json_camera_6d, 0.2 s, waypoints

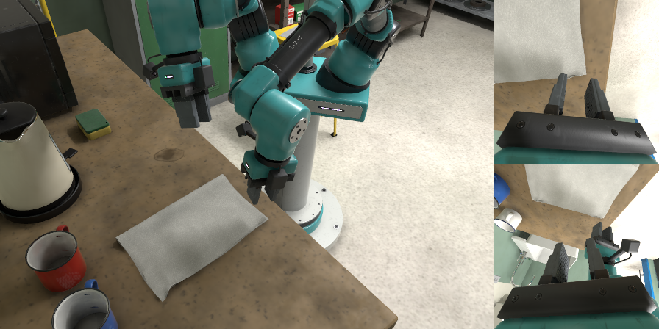R -97 -86 743, 16 93 33, 46 -37 81, 30. L 31 59 825, -16 73 66, 92 -14 37, 30. Camera 679, 0 -74 -68
{"right": {"position": [-0.097, -0.086, 0.743], "rotation": [-0.874, -0.025, 0.485, 0.459, -0.367, 0.809], "gripper": 0.030}, "left": {"position": [0.031, 0.059, 0.825], "rotation": [-0.363, -0.668, 0.650, 0.918, -0.135, 0.374], "gripper": 0.030}}

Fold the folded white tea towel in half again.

{"right": {"position": [-0.089, -0.068, 0.789], "rotation": [-0.807, -0.020, 0.590, 0.549, -0.395, 0.737], "gripper": 0.030}, "left": {"position": [0.032, 0.062, 0.829], "rotation": [-0.453, -0.682, 0.574, 0.875, -0.216, 0.434], "gripper": 0.030}}
